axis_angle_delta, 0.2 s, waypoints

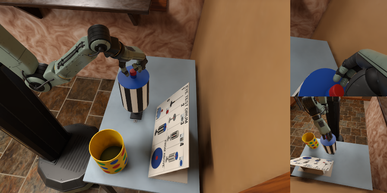R 541 206 1130, 0 -1 -100, 64 77 -1, 40, tips 19 27 148, 31 86 150, 9 86 150, -13 48 79. Camera 760 -340 1715, -17 57 -80, 96 27 -1

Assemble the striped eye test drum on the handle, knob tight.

position: 0.1 0.1 0.0; rotation: 0.02 0.02 1.00 19.5; thumb: 0.0 -0.1 0.0; index: 0.0 0.0 0.0; middle: 0.0 0.0 0.0; ring: 0.0 0.1 0.0
